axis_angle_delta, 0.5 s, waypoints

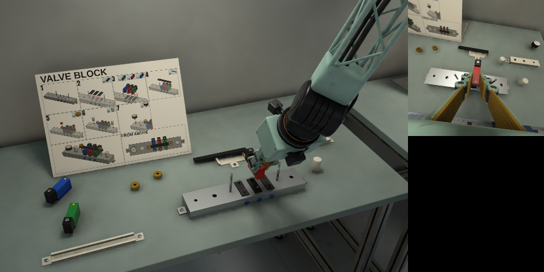R 488 -412 126, -1 -56 -83, -100 0 1, 21. Camera 928 338 823, -28 -76 -58, -94 34 1

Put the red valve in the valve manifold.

position: 0.0 0.1 -2.4; rotation: 0.88 -0.25 -0.40 0.8; gripper: 0.0
